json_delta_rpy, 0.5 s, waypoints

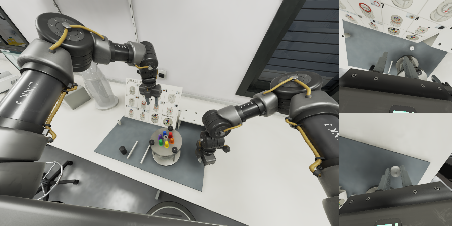R 386 -135 80, 0 0 -100, -96 -29 0, 25. L 622 160 241, 0 0 -100, -16 -99 0, 43. Base. Camera 131 8 682, 69 7 -72, 10 -99 0

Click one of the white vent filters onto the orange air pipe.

{"right": {"position": {"x": 26.9, "y": 93.6, "z": 141.9}, "rotation": {"roll": 0.0, "pitch": -0.1, "yaw": 0.0}, "grip": 0.00}, "left": {"position": {"x": -0.2, "y": 0.2, "z": 0.1}}}
